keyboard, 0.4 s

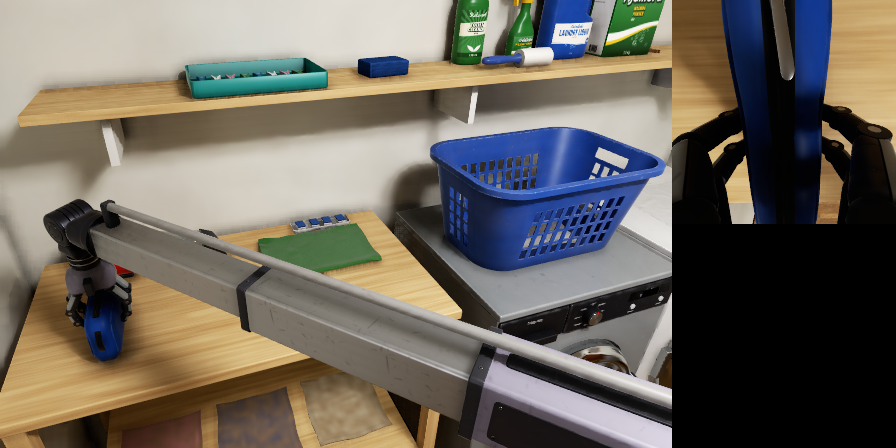R -508 669 780, -3 99 10, 94 0 34, 59, tips 18 -39 147, 18 35 147, -18 35 147, -18 -36 146. Camera 734, 0 49 87, 100 0 0

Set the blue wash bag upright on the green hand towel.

> a1 r21 w1 x15
